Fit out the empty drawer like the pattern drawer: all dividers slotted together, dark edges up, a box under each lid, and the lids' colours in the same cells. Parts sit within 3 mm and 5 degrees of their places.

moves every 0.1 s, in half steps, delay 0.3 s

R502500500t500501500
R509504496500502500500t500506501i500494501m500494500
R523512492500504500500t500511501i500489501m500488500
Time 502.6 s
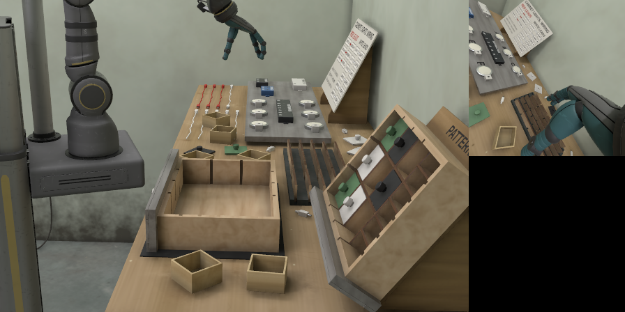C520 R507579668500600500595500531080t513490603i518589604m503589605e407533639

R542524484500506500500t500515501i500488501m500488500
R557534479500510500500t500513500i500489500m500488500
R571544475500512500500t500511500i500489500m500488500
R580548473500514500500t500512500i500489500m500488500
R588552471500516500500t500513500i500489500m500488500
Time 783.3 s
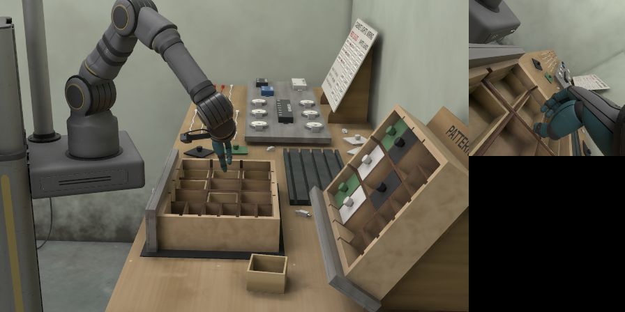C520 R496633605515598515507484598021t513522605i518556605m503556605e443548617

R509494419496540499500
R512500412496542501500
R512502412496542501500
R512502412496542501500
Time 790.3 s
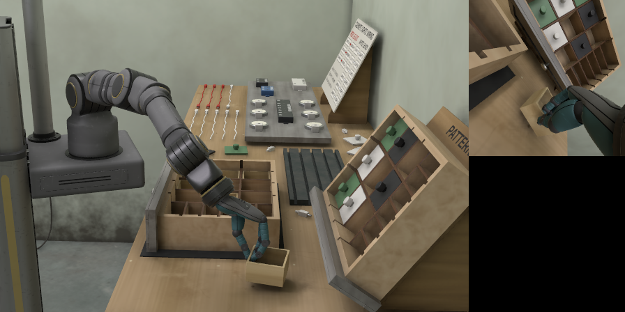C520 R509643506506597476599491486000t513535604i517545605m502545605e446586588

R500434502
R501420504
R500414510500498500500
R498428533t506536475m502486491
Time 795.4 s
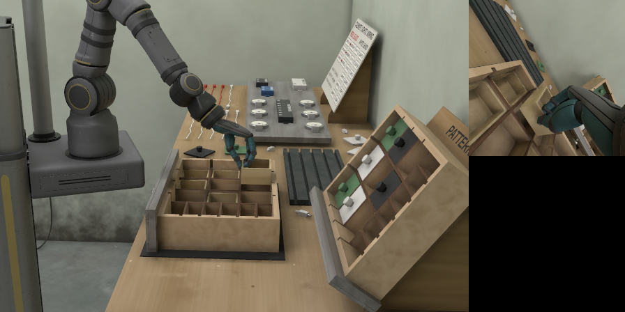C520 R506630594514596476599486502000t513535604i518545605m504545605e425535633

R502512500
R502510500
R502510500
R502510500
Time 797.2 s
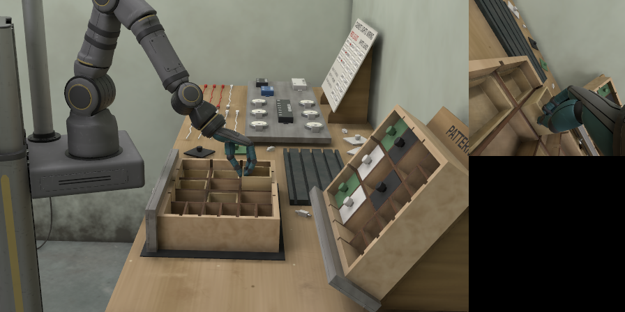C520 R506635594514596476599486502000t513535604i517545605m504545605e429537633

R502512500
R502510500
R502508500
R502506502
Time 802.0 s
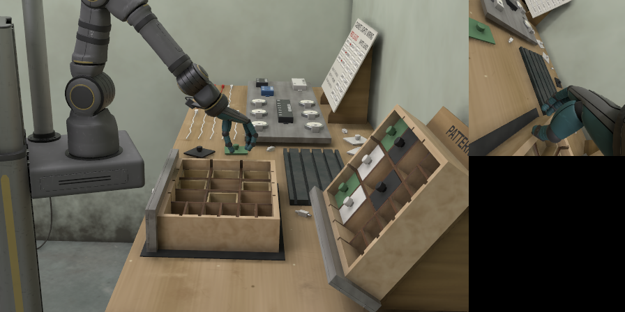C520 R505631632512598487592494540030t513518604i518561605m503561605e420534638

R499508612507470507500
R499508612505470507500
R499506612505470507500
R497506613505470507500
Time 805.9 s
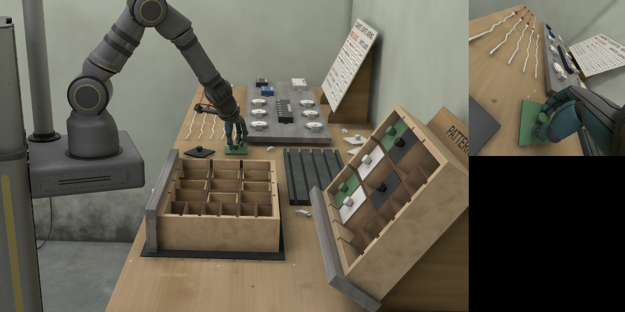C520 R503650697502600502554497584030t513518604i518560605m503561605e446545646

Rt500504500m500494500
Ri500495500m500494500
Rt500504500i500495500m500494500
Rt500499500i500495500m500498499
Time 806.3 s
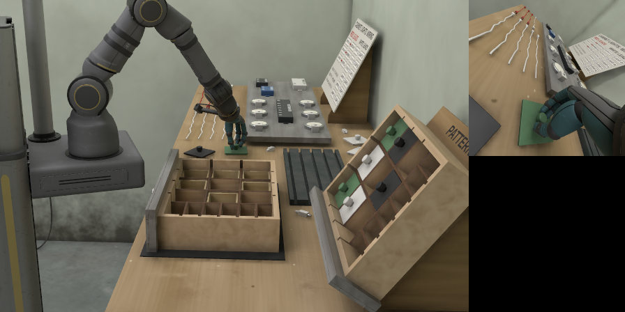C520 R503650697502600502554497584017t513524604i518555605m503553606e446545646

Rt500504499i500498499m500498499
Rt501512496i499494497m500497497
Rt501519493i499491496m500495497
Rt501514495i500493497m501496498
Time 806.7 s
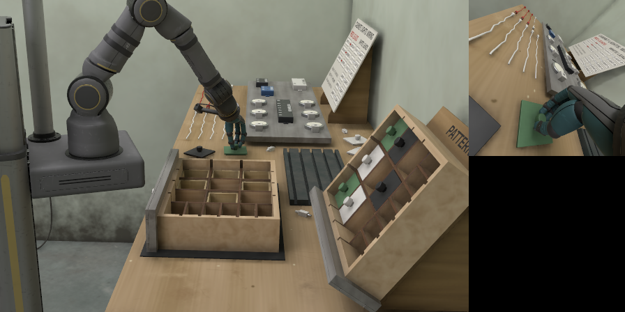C520 R503650697502600502554497584013t513524605i518551606m503549606e446545646

Rt501513496i500492498
Ri500492497
R502496500m500495498
R502492500
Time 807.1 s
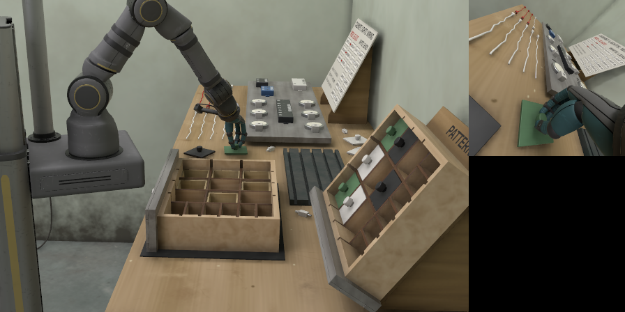C520 R503650697502600502554497584010t513528604i518551605m503549605e446545646

R502482500
R500474498
R500474498
R500482498
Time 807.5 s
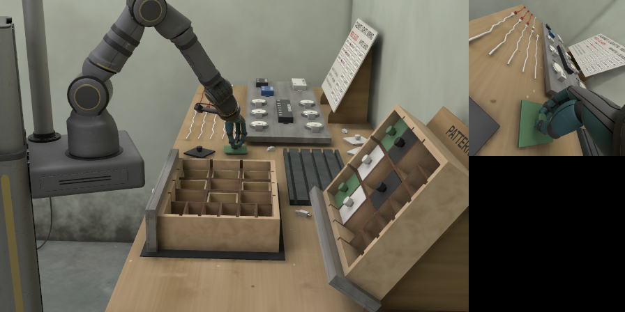C520 R503650697502600502554497584010t513527604i518551605m503549605e446545646

R500492500
R500498500498498500500
hold
hold
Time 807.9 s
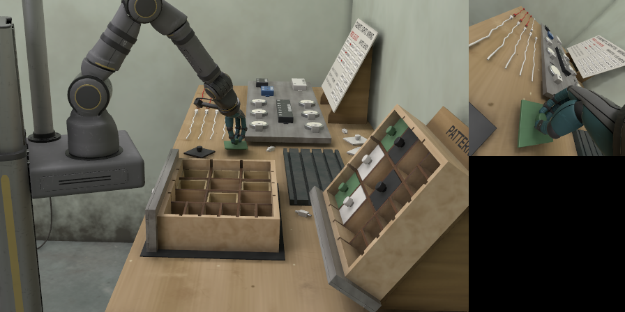C520 R503646697502600502554497584010t513527604i518551605m503549605e443543646

hold
hold
R502486500
R502468500
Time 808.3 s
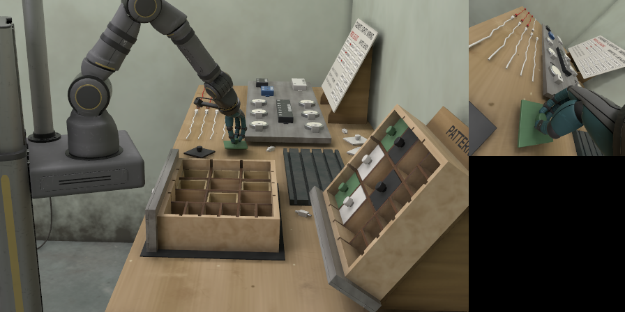C520 R503646697502600502554498584010t513527604i518551605m503549605e443543647

R502448500
R500434500
R500420498500502500500
R499414492
R492424471500502500500
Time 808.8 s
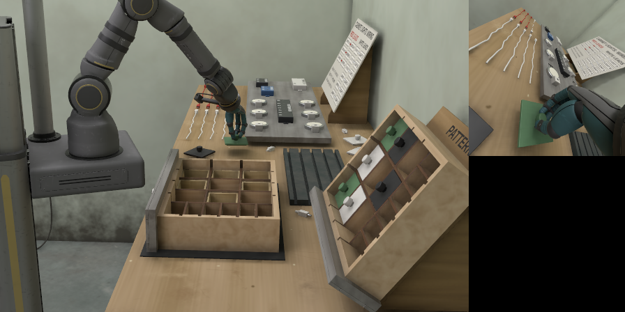C520 R503642697502600502554498584010t513527604i518551605m503549605e440541647

R484442448500502500500
R478466425500504500500
R474484415t501515495i499491497
R473496411500504500500t502517494i499489496m500494498
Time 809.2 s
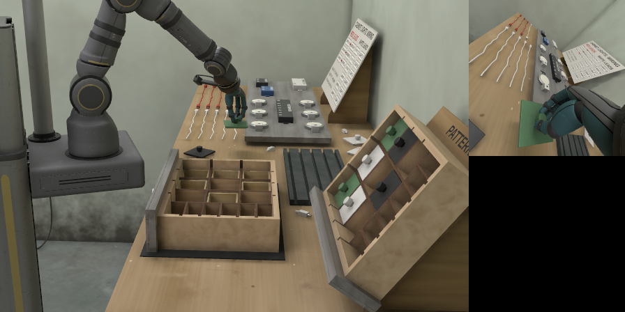C520 R502628696502600502554497584010t513527604i518551605m503549605e430537647

R473500409t502518493i499488496
R472500408
R472502408498504500500m501494497
R472502408
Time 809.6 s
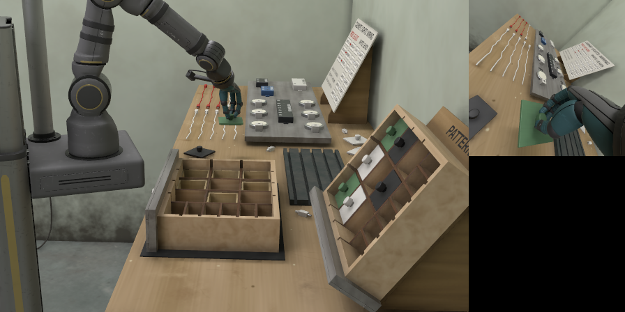C520 R498624682503600502556497583009t513528604i518551605m503549605e421534643

R472502408498504500500
R474500407500504500500
R475500409
R473500409500504500500
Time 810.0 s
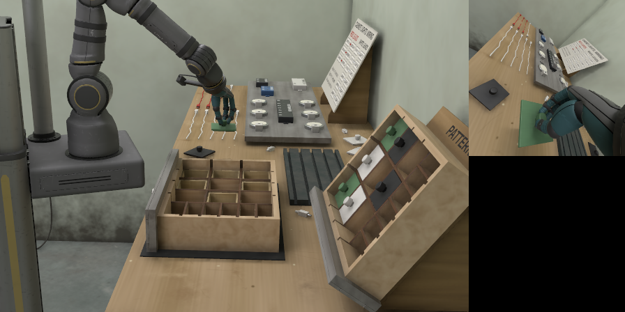C520 R493624666503600502558497582009t514528604i519551605m503549605e415533641

R473500409
R473500409498504500500
R475500409
R475498409498504500500
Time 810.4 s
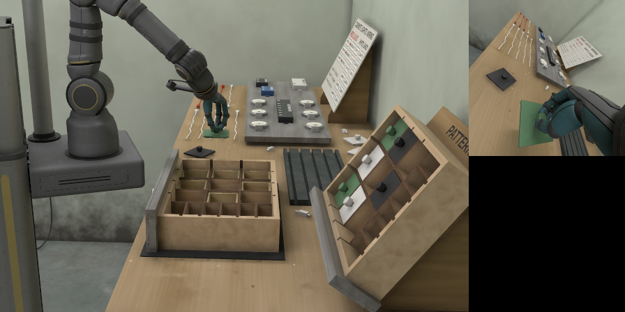C520 R488624651504600502559496580009t514528604i519551605m503549605e411533639

R475498409
R473500409498504500500
R473502411
R474510417t501514495i498489496m501494498
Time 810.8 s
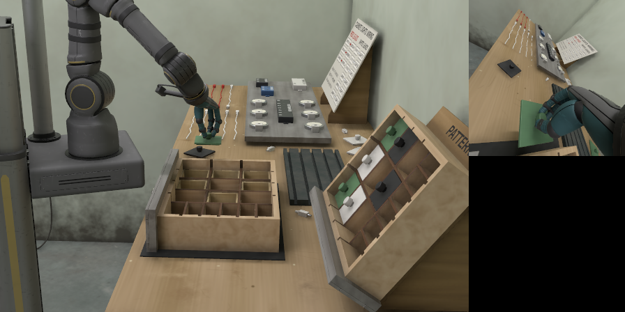C520 R484624635504600501561496579009t514528604i519551605m503549605e410533638

R478520429500502500500t501512496i498490496m501495498
R487530454t501511496i498491496
R496536476i499491497
R500530492
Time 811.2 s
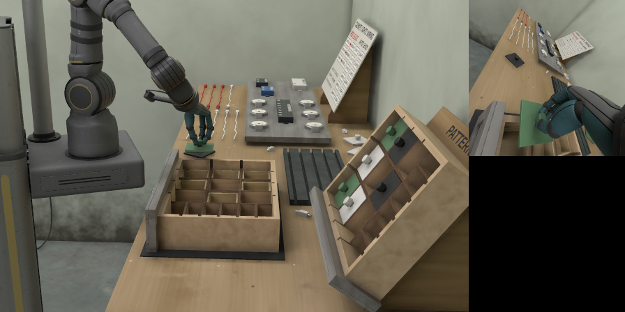C520 R479624620505600501562497578009t514528604i519551605m503549605e412533636

R502520498
hold
hold
hold
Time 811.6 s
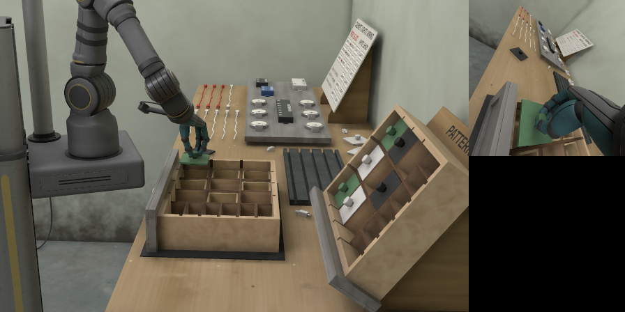C520 R477630614505600501563496578010t514527604i517551605m504549605e418534634

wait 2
R502500502499500496500
R502500502502498489500
R502502500502496487500
R502504500
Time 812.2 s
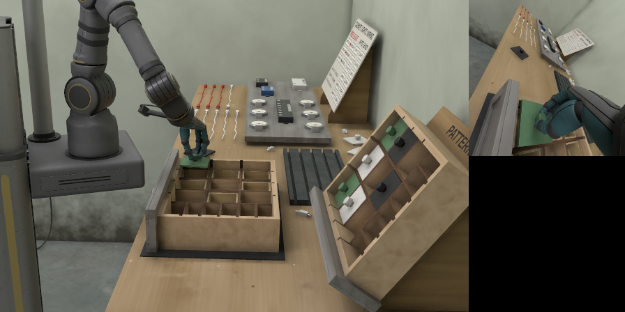C520 R477631613505600501563497578010t514527604i518551605m504549605e419534633

R502506500
R500506500500500498500
R500508500t500512496m500496498
R502510500
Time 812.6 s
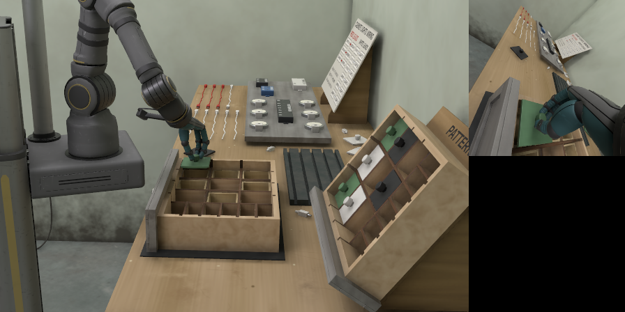C520 R477631614511599501561492579010t514527604i518551605m504549605e419534633

R502514500
R502514500
R500514500
R500514502
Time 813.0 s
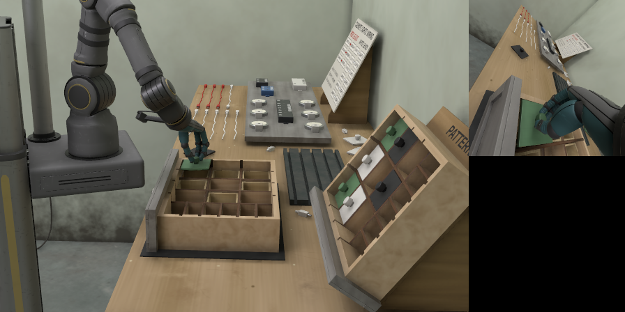C520 R477633614511599501561492579009t514527604i518551605m504549605e420534633

R498514502
R498512502
R500510500
hold
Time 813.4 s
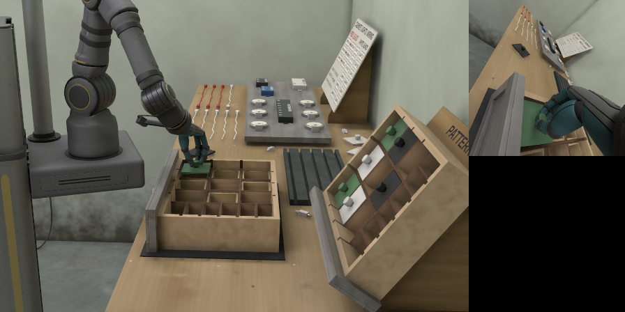C520 R477635614511599501561492579009t514527604i518551605m503549605e422535632

hold
hold
hold
hold
